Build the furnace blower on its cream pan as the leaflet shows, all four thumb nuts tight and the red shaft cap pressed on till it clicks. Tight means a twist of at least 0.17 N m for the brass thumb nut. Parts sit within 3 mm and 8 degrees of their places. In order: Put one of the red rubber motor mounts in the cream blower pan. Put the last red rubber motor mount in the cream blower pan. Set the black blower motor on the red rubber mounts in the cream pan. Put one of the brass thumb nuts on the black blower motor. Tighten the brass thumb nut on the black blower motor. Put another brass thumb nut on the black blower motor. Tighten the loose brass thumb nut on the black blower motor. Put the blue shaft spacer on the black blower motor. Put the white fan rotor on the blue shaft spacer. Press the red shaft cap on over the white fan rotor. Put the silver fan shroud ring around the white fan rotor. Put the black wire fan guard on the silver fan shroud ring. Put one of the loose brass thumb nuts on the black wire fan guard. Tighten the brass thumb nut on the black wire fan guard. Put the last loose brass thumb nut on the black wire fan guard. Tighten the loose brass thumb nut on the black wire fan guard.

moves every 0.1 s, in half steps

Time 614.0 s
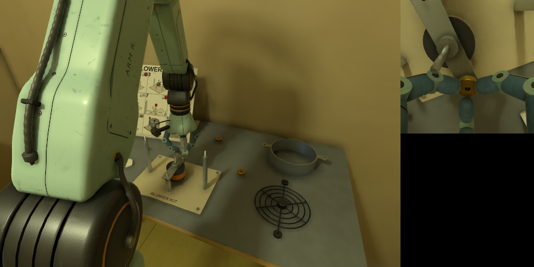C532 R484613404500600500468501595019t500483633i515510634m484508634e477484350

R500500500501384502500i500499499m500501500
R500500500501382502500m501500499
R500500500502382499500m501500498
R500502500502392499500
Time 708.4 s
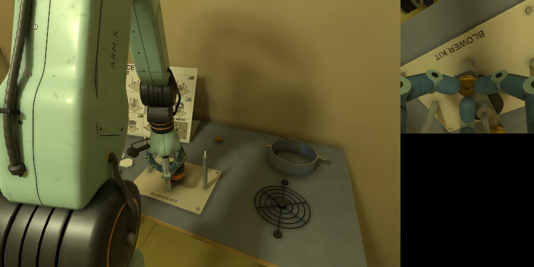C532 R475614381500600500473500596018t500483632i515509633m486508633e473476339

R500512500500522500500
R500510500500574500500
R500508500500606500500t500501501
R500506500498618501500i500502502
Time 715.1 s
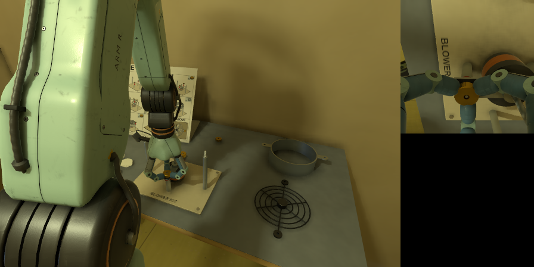C532 R475618381500600500580500561018t500482631i515507631m486510631e473478342

Rt500498500i502500500m499501500
Rt500496500i503502500m497501500
R500500500t500493501i505504500m493502500
Rt500493501i506505501m492502501
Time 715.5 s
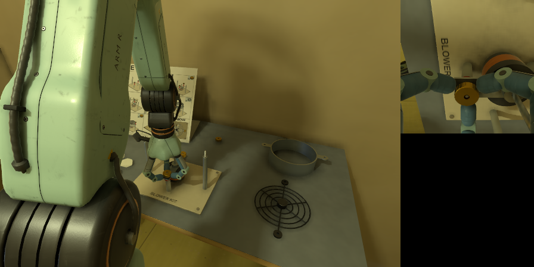C532 R475618381500600500580500560029t500476632i520510631m482512631e473478342

Rt500496501i504504501
Rm497501501
hold
hold
R500478500500498500500
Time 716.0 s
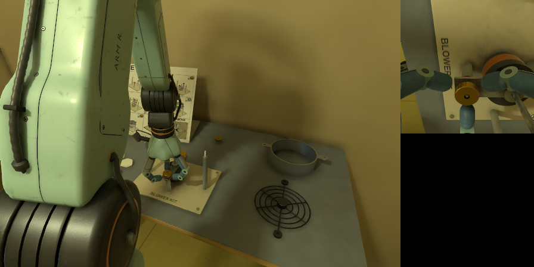C532 R475618381500600500580500560036t500474632i522513632m478513632e473478342

R499452503
R496430510500498500500
R490418522500494500500
R480420541500488500500
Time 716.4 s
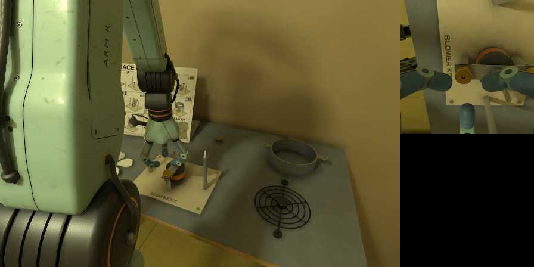C532 R474604383500600501578499562036t500474632i522513632m477513632e471472331

R473430559498484501500
R465450577498480501500
R460468591500478500500
R457488594500476500500
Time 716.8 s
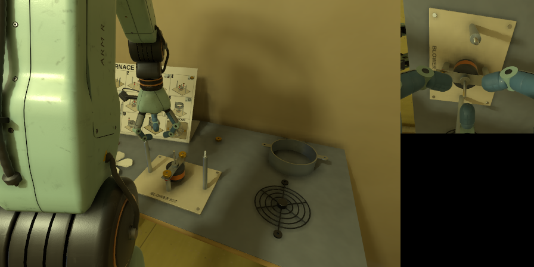C532 R466592399500600500569500573036t500474632i522513632m477513632e469473333

R456502592500474500500
R458514591500474500500
R460524591501476502500
R462540585501478502500
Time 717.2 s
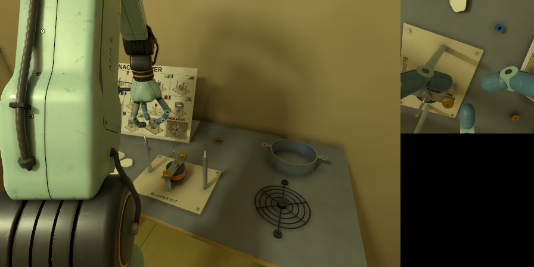C532 R457594419500600499554500584036t500474632i522513632m477513632e465482349

R466558575503480501500
R473576559503484501500
R480590541503490501500
R490596524502494499500
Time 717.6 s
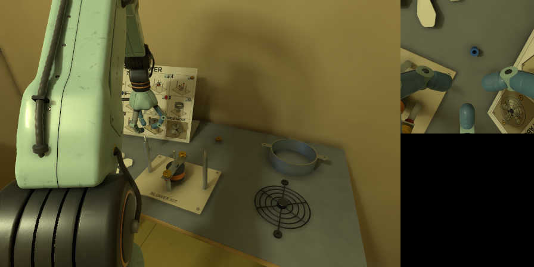C532 R450609433500600499543501590036t500474632i522513632m477513632e461496364

R498590510
R501574502
R501552497
R501530497
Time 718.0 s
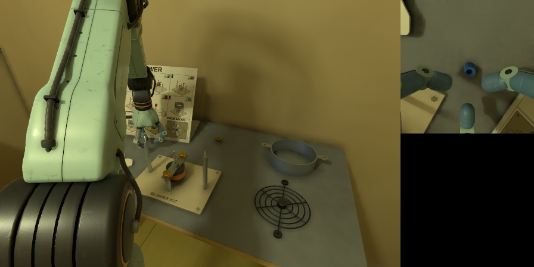C532 R450626434501600499542500591036t500474632i522513632m477513632e460505371

R500510500
hold
hold
R498502501
R496504502
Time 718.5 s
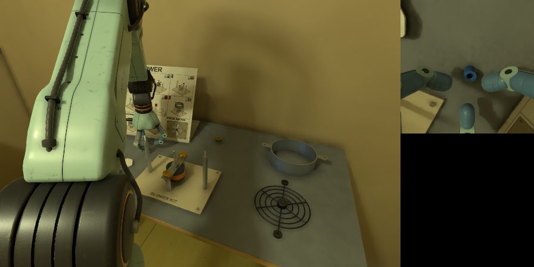C532 R450627434500600500542500591036t500474632i522513632m477513632e460506372

R492508501501500502500
R492508501
R492508501
R494508502
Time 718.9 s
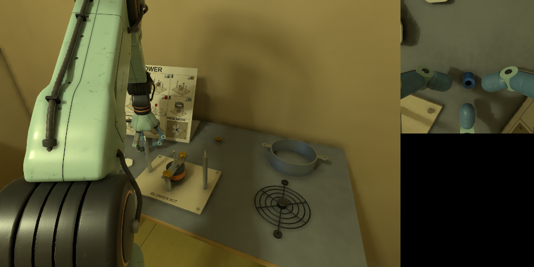C532 R448629434500600500542500591036t500474632i522513632m477513632e459507372

R496510502
R498512501
R500512500
R500510500
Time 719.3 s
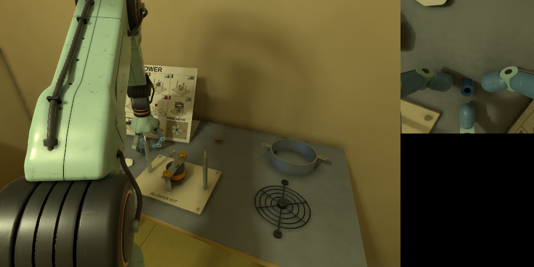C532 R448631435500600500542500591036t500474632i522513632m477513632e459508373

R500510500
R500510500
R502508499
R502506499
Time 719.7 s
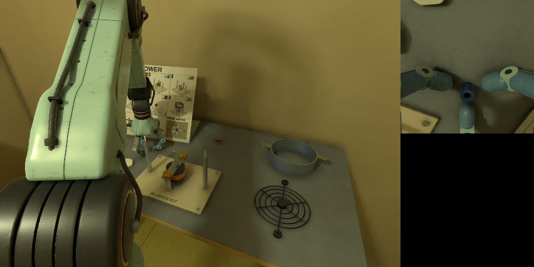C532 R448633435500600500542500591036t500474632i522513632m477513632e459510374

R500506500
hold
R500504500
R500506500
R500500500i500500501
Rm500500501
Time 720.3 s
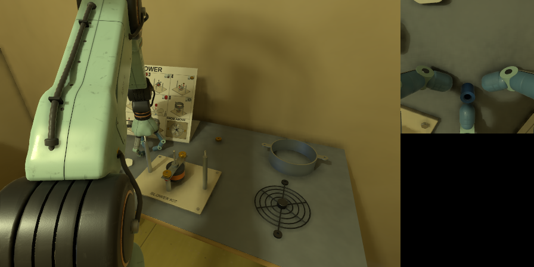C532 R448634435500600500542500591036t500474632i522513632m478513632e458510374

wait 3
Ri500501500
hold
R500500500
R498498501
Rm500500501
hold
Rm500500499
Rm500500499
Rt500505500i496497500m505497499
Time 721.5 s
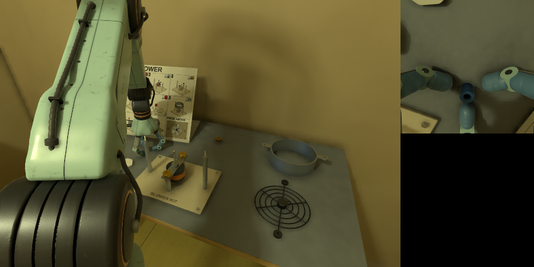C532 R448633435500600500542500591036t500474632i522513633m478513632e458510374

Rt500512500i490494500m510494500
Ri490494500m510494500
Rt500510500i491495500m509495500
Rt500499499i498498498m502499498
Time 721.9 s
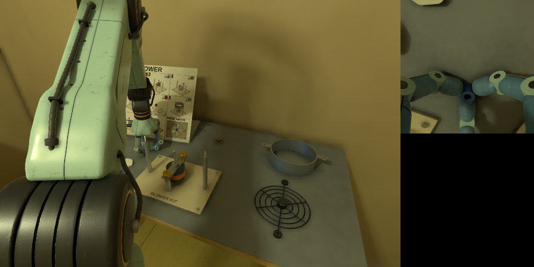C532 R448633435500600500542500591012t500486633i512507633m488507633e458510374

Rt500497500i500499500m501500500
Rt500499499i497498498m502499498
Rt500503498i494497497m505497497
Rt500505497i492496495m507496495
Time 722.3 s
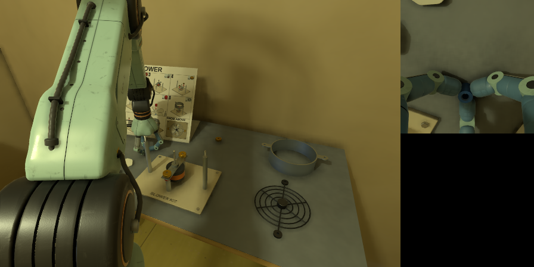C532 R448633435500600500542500591011t500484632i511506632m489506631e458510374

Ri494497496m506496496
Rt500505498m506497497
hold
Rt500504498
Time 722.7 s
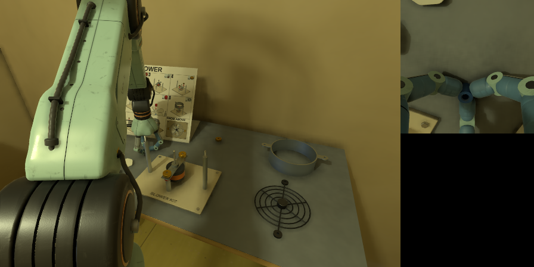C532 R448633435500600500542500591010t500485632i510506631m489506631e458510374

R500498500
R500484500
R500464500
R499440498
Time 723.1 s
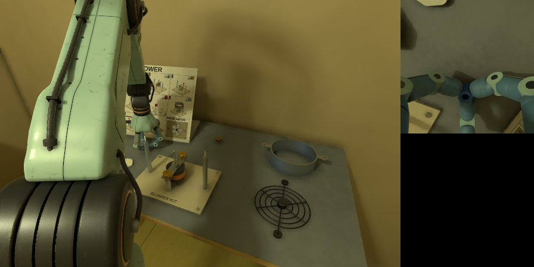C532 R448628435500600500542500591010t500485632i510506631m489506631e459507373

R501422497
R505408496
R511400489500496500500
R521406472498490501500
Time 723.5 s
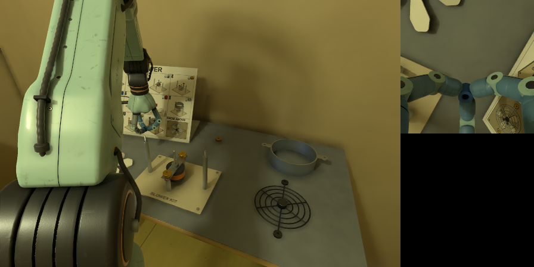C532 R449607432499600501540499592010t500485632i510506631m489506631e460496364

R532418456497484499500
R545434442499478498500
R553452430500474500500
R558470421498474501500
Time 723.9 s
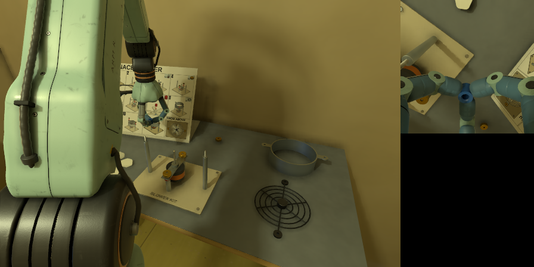C532 R460594419500600501524499597010t500485632i510506631m489506631e465483350

R562484415497472499500
R563496417497470499500
R561504418497470499500
R556514422500474500500
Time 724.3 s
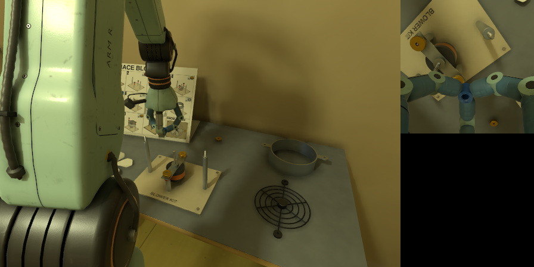C532 R473594401500600501502499600010t500485632i510506631m489506631e470475337

R550524433500478500500
R534532453497484499500
R518534475497490499500
R507524491
